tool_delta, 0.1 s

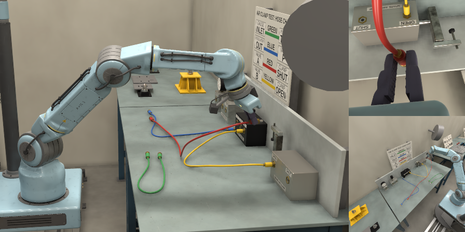R 242 445 1422, 43 89 13, -30 0 95, 13. Base. Camera 1519, 1 30 96, 100 -2 0

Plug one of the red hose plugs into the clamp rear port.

R513455533504500506487 B500500500
